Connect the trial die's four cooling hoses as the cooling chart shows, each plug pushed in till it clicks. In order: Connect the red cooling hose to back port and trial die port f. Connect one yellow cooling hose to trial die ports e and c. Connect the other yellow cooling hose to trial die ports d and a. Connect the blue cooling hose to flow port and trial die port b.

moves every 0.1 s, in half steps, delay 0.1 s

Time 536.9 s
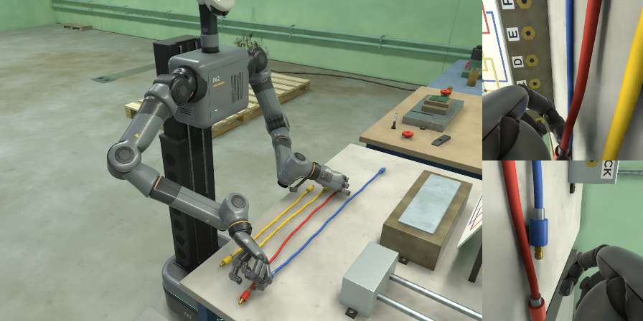C528 R497689424464558427587493452016t517524607i526569609m506544575r487540567e412630491 L591691546561558554430507571004t517470608i525442609m506455563r486457556e536661626

R500532500t500502501i500497500
R499524502t500504501i500495500
R499516502i500495500
R500508500t500504500i500495500
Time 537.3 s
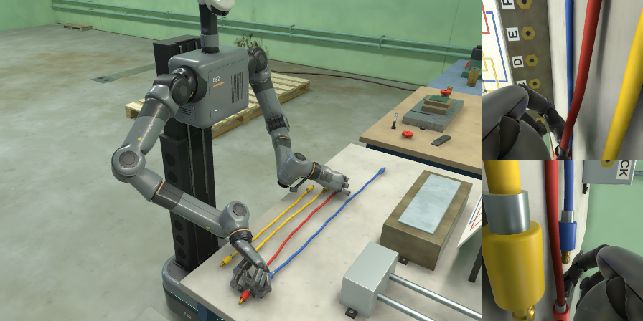C528 R497695424464558427587493452011t517527608i526565609m506544575r487540567e414633492 L591691546561558554430507571004t517470608i525442609m506455563r486457556e536661626

R499506502i500495500
Ri500495500
Rt500502500i500495500
Rt500503500i500495500
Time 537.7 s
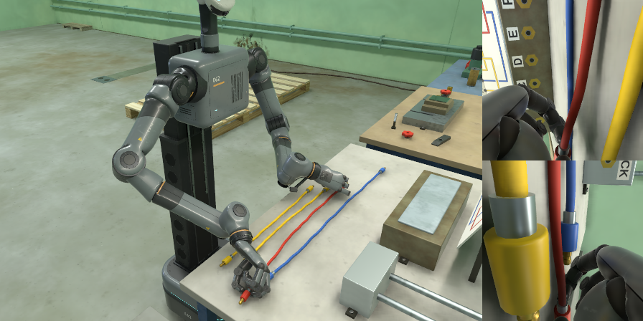C528 R497695424465558427587492452006t518529608i525561609m506544575r487540567e414633492 L591691546561558554430507571004t517470608i525442609m506455563r486457556e536661626

Rt500499500i500499500
R497506500t501506497i500493496m500500499r500500499
Rt502515492i499486491m500500497r500500497
Rt503522488i498481487
